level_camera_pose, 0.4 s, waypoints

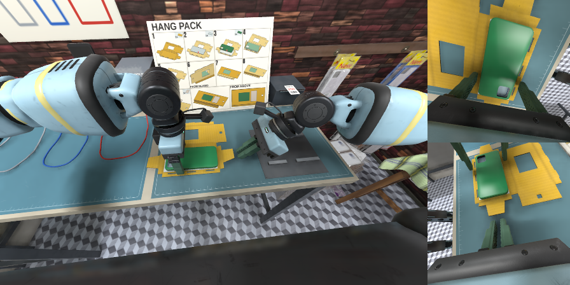R 86 365 246, -64 77 -6, -9 0 100, 9. L -97 357 229, 0 100 0, 9 0 -100, 88. Base. Head -6 52. Camera 382, 0 79 62, 100 0 0
R521591311436577494491500600009 L476589307500600500509500400088 B500500500 E500500

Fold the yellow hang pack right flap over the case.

R521591311436577494491500600010 L476592307
